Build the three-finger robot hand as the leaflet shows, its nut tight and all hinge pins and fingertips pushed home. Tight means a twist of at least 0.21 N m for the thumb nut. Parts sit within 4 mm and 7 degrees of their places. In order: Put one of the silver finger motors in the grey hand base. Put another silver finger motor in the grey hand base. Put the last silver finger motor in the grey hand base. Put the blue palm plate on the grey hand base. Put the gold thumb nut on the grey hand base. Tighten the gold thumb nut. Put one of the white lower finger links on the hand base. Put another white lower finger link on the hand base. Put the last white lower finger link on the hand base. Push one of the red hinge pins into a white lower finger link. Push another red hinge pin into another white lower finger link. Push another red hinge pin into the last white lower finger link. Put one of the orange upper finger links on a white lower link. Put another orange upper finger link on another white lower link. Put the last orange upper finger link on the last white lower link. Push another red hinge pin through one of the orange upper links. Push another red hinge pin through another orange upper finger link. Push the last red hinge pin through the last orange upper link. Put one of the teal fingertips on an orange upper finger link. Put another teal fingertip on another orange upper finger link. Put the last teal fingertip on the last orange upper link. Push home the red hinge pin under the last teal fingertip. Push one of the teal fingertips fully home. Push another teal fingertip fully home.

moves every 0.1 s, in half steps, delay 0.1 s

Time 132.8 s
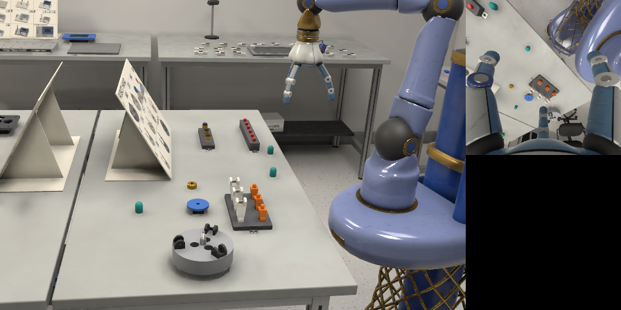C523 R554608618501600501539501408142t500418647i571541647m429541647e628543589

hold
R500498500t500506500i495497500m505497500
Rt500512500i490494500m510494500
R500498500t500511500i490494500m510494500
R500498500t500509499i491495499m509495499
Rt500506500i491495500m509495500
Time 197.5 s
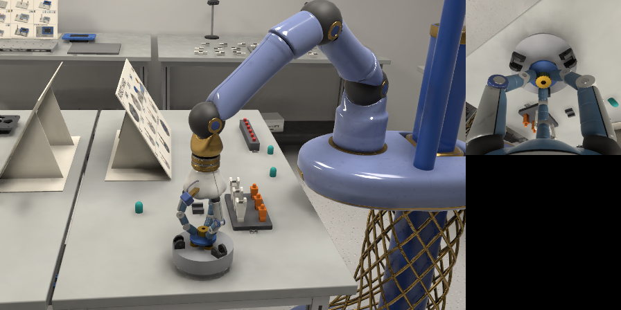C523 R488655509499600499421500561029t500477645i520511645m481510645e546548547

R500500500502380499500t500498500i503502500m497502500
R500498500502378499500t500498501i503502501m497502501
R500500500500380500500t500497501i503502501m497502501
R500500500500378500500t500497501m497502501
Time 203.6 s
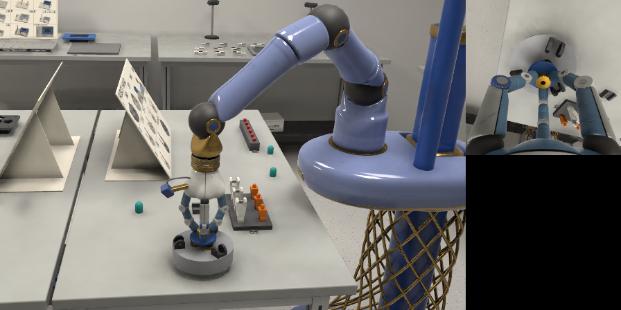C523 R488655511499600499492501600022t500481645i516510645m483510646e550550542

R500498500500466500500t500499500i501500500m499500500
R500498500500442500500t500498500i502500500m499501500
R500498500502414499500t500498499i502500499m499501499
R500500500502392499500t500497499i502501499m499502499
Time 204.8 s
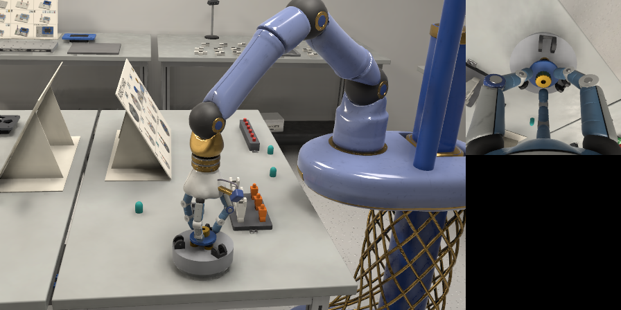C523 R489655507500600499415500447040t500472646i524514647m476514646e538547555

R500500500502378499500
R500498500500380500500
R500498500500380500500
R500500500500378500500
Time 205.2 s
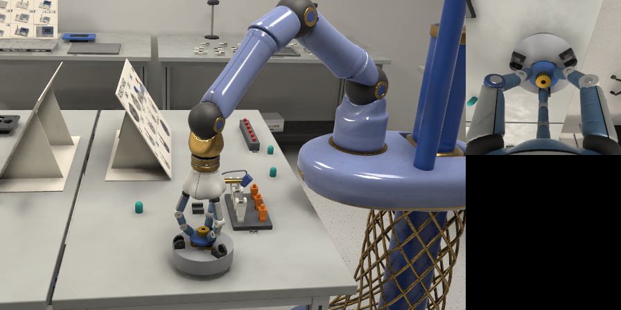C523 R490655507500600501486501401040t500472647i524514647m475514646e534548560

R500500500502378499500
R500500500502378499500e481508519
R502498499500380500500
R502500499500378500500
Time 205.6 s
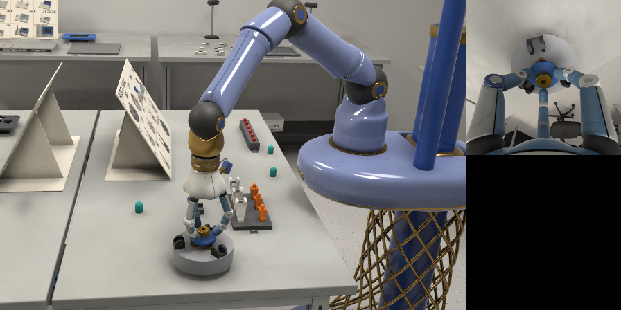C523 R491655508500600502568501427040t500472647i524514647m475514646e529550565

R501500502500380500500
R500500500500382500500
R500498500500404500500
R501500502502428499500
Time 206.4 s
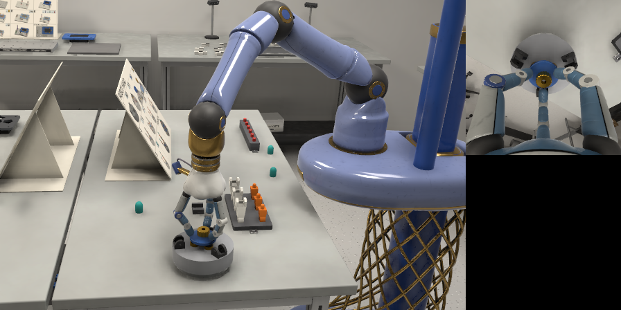C523 R491655510499600501595501530040t500472647i524514647m475514646e524553571

hold
hold
Rt500505500i495497500m505498500
Rt500511500i490495500m509495500
Rt500502499i497498499m503498499
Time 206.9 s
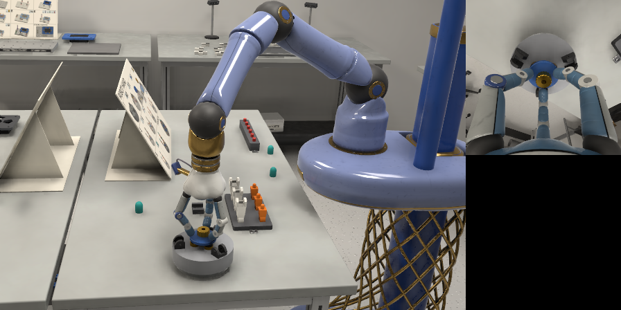C523 R491655510499600501595501530032t500476647i521512647m479512647e524553571

Rt500506497i491495496m509495496
Rt500501500i499500500m503498500
R500498500t500498501i501501500m500500501
Rt500501500i495497498m503498499
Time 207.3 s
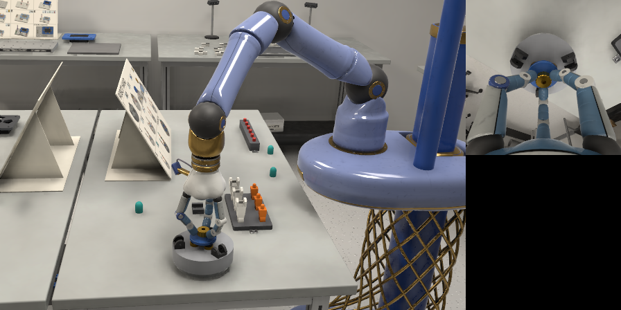C523 R491655510499600501595501530026t500479646i519511647m482510646e524553571

Rt500506497i490494495m508495495
R500500500500514500500t500506498m508496496
R500500500500538500500t500506497i490494495m509495495
R501500502500566500500t500505498m508496496
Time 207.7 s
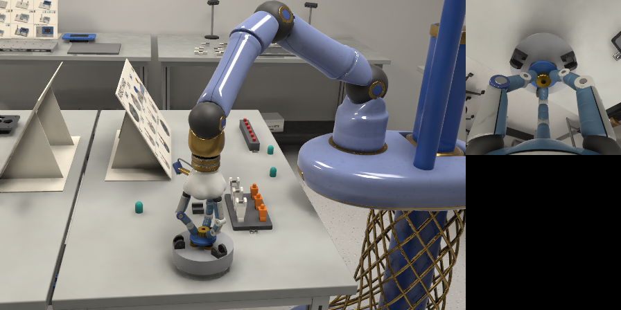C523 R491655510499600501598501519023t500480645i518509646m484510645e525553570

R500500500500592500500t500506497i489495495m508494495
R500498500498606501500t500507497i487496495m510493495
R500498500498612501500t500508496i486495493m511492494
R498498501500612500500t500509496i485495493m512492494
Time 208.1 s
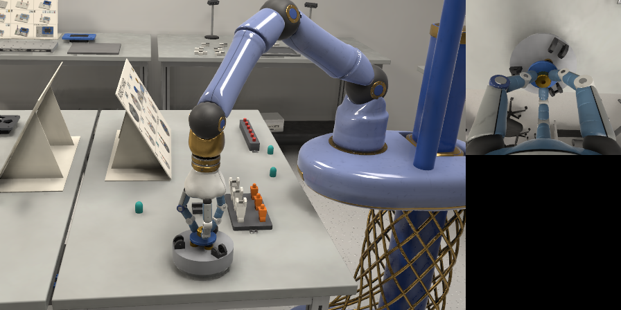C523 R491655509499600501586501448023t500480645i517509645m484510645e528550566

R500498500500612500500
R500498500500614500500
R500500500500612500500
R500500500500612500500m512491493
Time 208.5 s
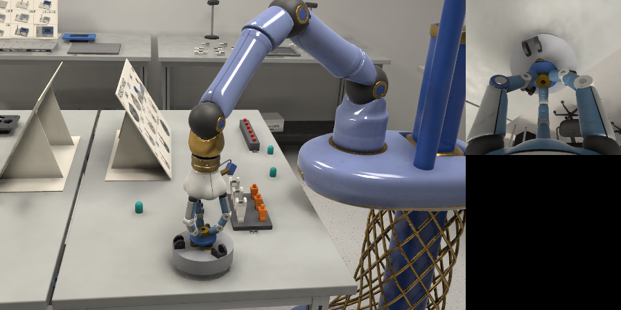C523 R491655508500600501521501402022t500480645i517509645m484510645e533548561

R500498500500614500500
R501498502500614500500
R501500502500612500500
R501500502498612501500
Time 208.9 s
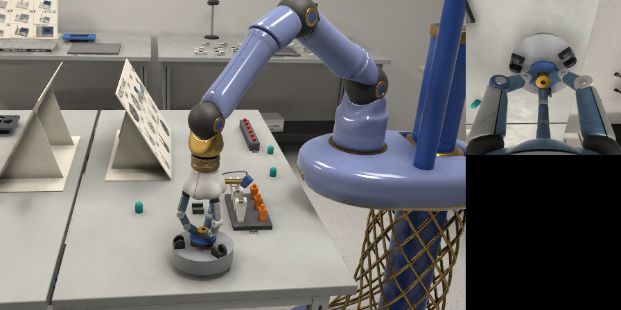C523 R489655507501600500443501418022t500481645i516509645m483509645e537547556

R501500502500614500500
R501500502500614500500
R501500502500612500500
R501500502501612502500
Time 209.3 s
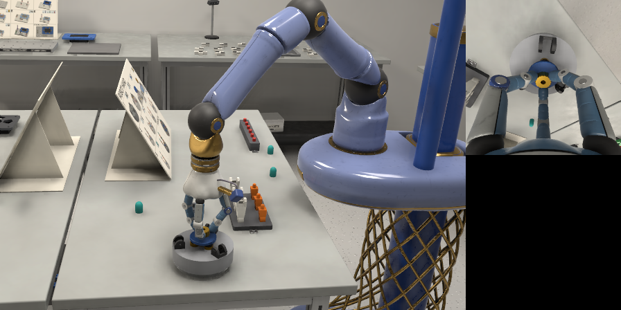C523 R488655508501600499401500486022t500481645i516509645m484510645e541547551

R499500503500612500500
R500500500500614500500
R500500500500614500500
R500500500501612502500
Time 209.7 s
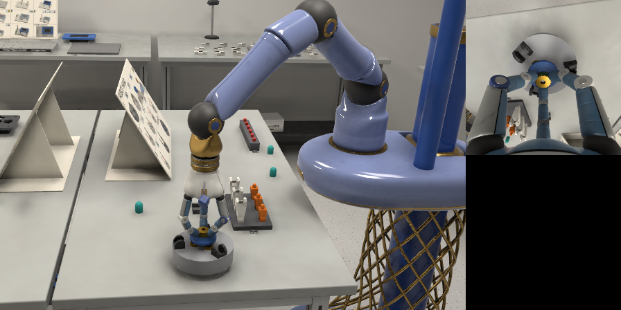C523 R488655509500600499423501563022t500481645i516509645m484509645e546548546

R500500500501612502500
R500500500498600501500i485495493
R500500500498578501500
R500500500500550500500
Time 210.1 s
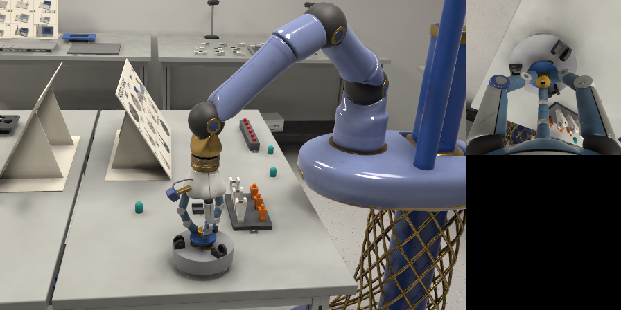C523 R488655511499600499482501598022t500481645i516509645m483509645e550550542

R500500500500524500500
Rt500506498i488496495m510493495
Rt500504498i491498496m508495496
hold
R500500500502496499500t500502499i495499498m504497498
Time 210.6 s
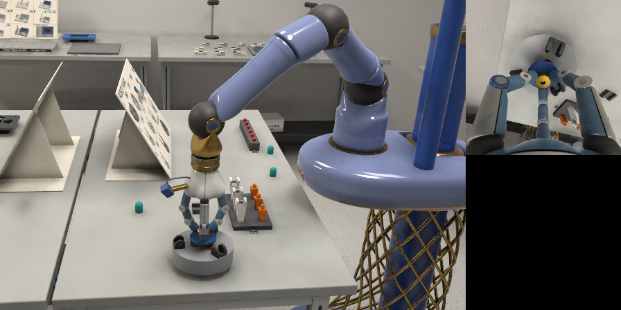C523 R488655511499600499493501600023t500480645i516510645m483509645e550550542

R500500500500492500500t500501500i500499500m501500500
R500500500500478500500t500499500i501500500m499500500
R500500500500456500500t500499500i501501500m499501500
R500500500500428500500t500498500i502501500m499501500
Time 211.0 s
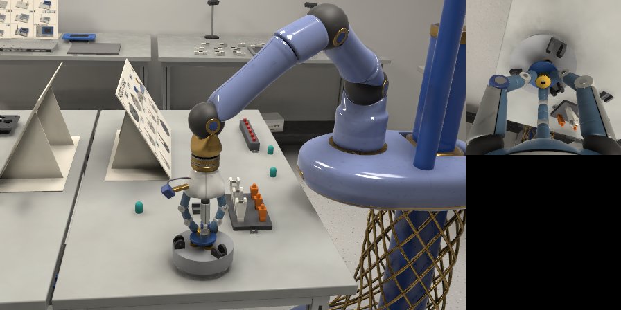C523 R488655510499600499481500598026t500479645i517511646m481510646e549550542

R500498500500402500500t500497500i502501500m498502500
R500498500500386500500t500497500i503501500m497502500
R500498500500382500500t500497500i504502500m497502500
R500500500500380500500t500497501i504502501m497502501
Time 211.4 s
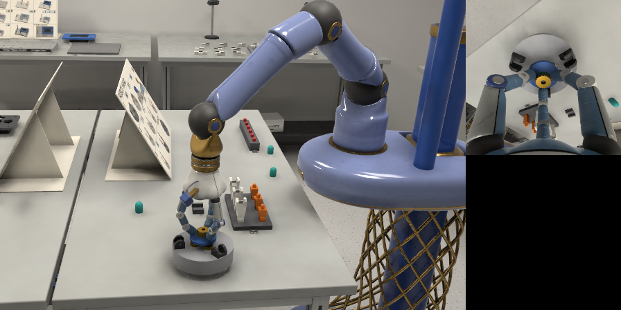C523 R488655509499600499421500562031t500476645i520512646m479512646e545548547

R501500502500380500500t500497501i504502501m497502501
R500498500502378499500
R500498500502382499500
R500500500500382500500t500499500m499501500
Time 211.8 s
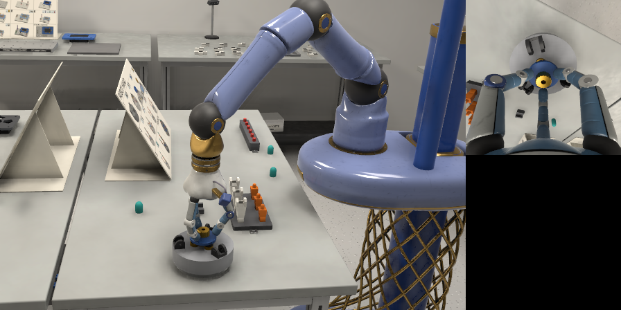C523 R488655508500600500402500479039t500473646i524514646m476513646e540547552

R500498500500382500500
R500498500500380500500
R500500500502380499500
R500502500502380499500
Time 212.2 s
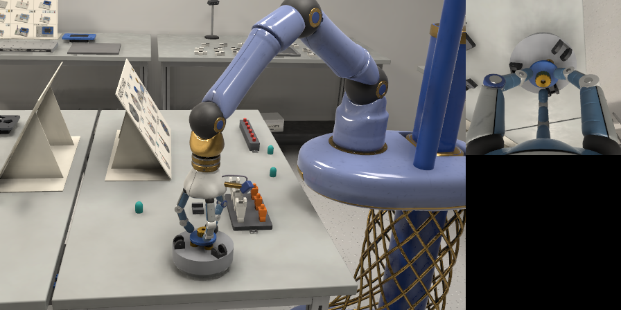C523 R489655507500600500452500412040t500472646i524514646m475514646e536547558

R500500500502380499500
R503500501499382498500
R503500501499382498500
R500500500500392500500e484508516
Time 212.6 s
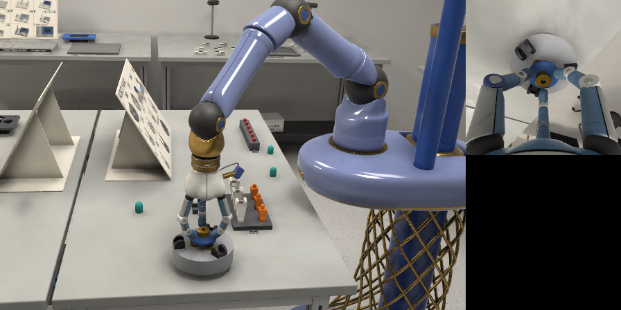C523 R491655508500600501536501407040t500472646i524514646m475514646e531549564

R500498500500416500500
R500498500500444500500
R498500501500468500500
R500500500500486500500
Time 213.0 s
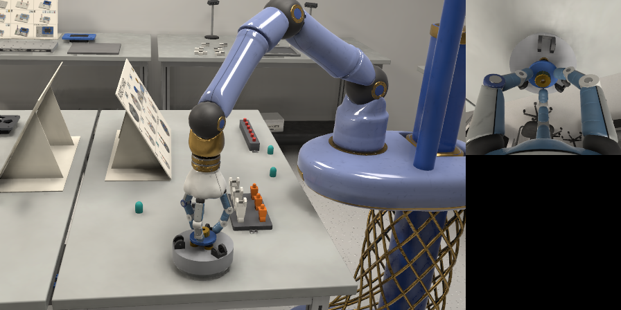C523 R491655509500600501579501439040t500472646i524514646m475514646e529550566

hold
hold
hold
Rt500502500i498499500m502499500
Rt500507500i493496500m507496500
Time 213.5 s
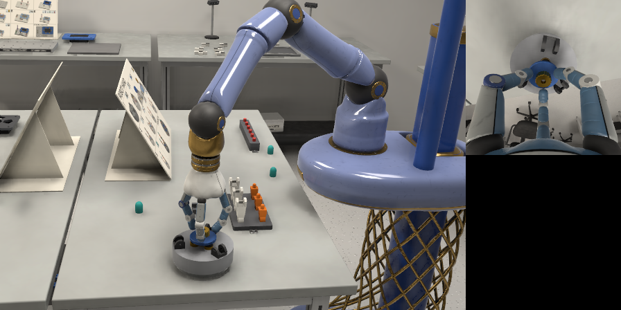C523 R491655509500600501581501442040t500472646i524514646m476514646e529550566

Rt500511500i490494500m510494500
Rt500501500i497498499m502499499
Rt500505498i492495496m508495496
Rt500509496i488493493m511493494
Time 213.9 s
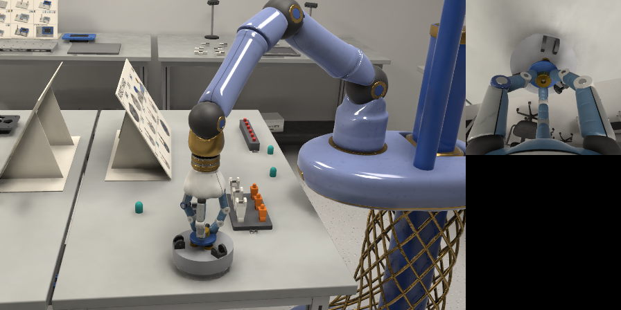C523 R491655509500600501581501442026t500478646i518510646m482510645e529550566

R500500500500504500500
R500500500500528500500t500507497i489494495m509495496
R501498502500556500500
R501498502500586500500
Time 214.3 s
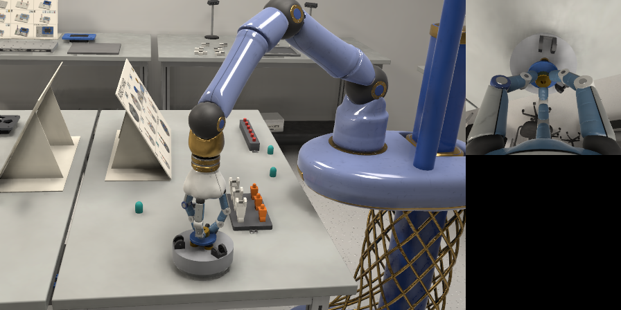C523 R491655508500600501568501427022t500480645i517509645m484510645e530549565

R501500502500610500500t500508497i488494495m511494495
R501498502500622500500t500509497i487493494m513493494
R500498500500622500500t500511496i485492493m514492493
R500500500500624500500i485491492
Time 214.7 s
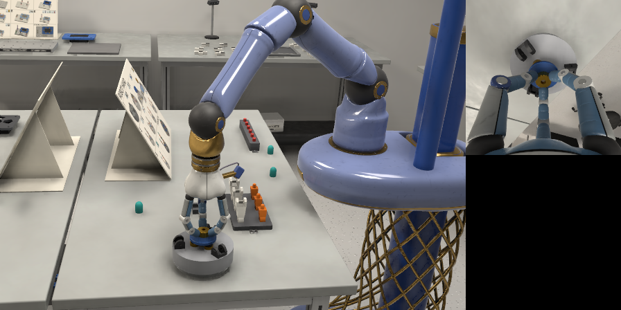C523 R490655507501600501492501400022t500481646i516510646m484510645e534548559

R500500500500622500500
R500500500500622500500
R500500500500622500500
R500500500498622501500
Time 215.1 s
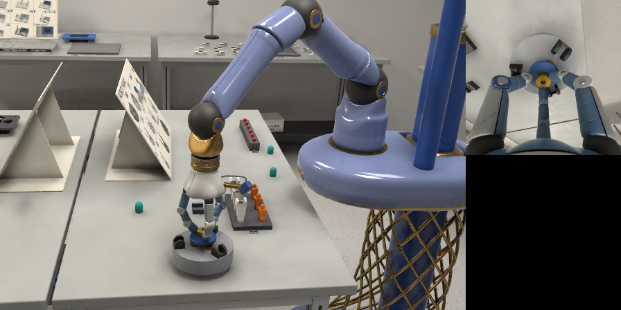C523 R489655507501600500417501444022t500481646i516509646m484510645e539547554

R500500500499620503500
R500500500501622502500
R500500500500622500500
R501500502500622500500
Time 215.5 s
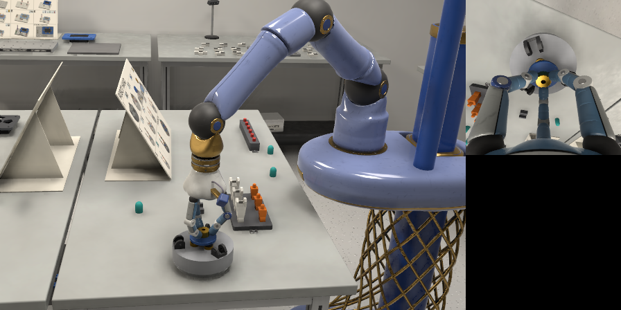C523 R488655509500600499404500528022t500481646i516509646m484510645e544548549

R501500502500622500500
R501500502500622500500t500510495i484493492m513491493
R501500502499620503500
R500500500501598502500
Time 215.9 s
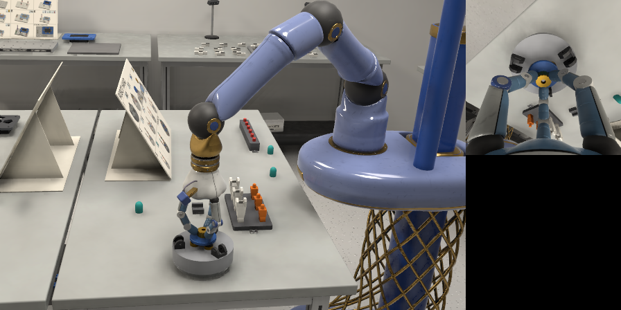C523 R488655510499600499460500592022t500481646i516509646m484509645e549549543

R500500500500572500500
R500500500500538500500
Rt500508496i487494493m511493494
R500500500500502500500t500506497i490495495m509495496
